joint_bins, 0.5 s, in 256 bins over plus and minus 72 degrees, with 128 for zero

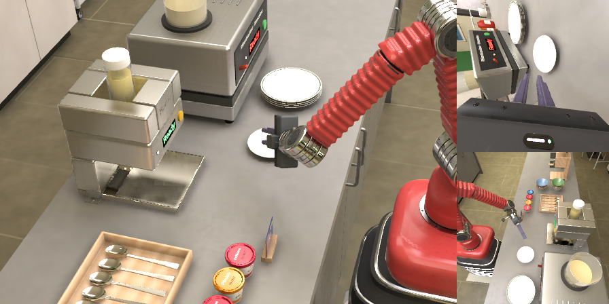R joints -28 9 128 -74 61 53, 522 10 116, 53 -67 -52, -14 53 -83, 21. Camera 123 1417 1288, 26 -72 -64, -95 -30 -5

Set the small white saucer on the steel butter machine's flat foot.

128 137 141 117 130 135 35
